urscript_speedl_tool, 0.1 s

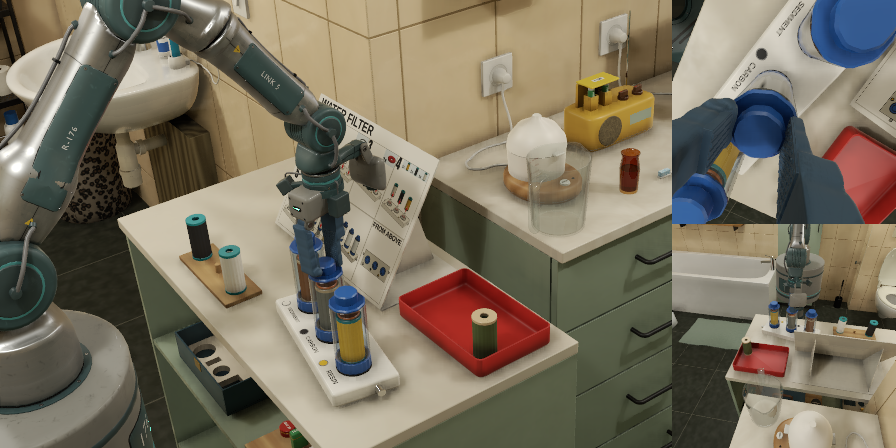R -95 879 1406, 0 100 0, 70 0 71, 37. Base. Camera 1838, -5 50 86, 100 10 0

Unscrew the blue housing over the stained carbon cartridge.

speedl(in_tool([0.038, -0.006, -0.001, 0.01, 0.01, -2.17]), a=5)
rq_move(254)
set_base([0.000, 0.000, 0.00])
